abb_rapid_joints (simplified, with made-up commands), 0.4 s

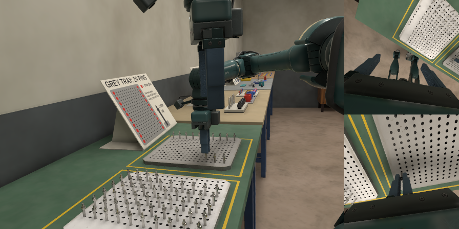R joints 80 64 -88 121 -97 87 -105, 381 -260 55, 0 0 -100, -32 -95 0, 7. L joints 111 37 -85 106 -68 102 -107, 397 126 268, 0 0 -100, 0 -100 0, 110. Torso joints 384. Base. Camera 436 520 319, 5 -98 -19, -100 -4 -7
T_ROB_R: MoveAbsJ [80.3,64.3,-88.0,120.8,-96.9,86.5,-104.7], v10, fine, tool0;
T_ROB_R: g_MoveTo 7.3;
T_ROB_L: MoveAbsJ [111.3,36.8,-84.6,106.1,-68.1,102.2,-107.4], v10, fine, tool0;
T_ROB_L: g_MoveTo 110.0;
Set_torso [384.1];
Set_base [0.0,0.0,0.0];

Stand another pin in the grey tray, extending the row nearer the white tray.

T_ROB_R: MoveAbsJ [79.8,64.0,-88.3,120.6,-97.5,86.0,-104.6], v10, fine, tool0;
T_ROB_R: g_MoveTo 0.3;
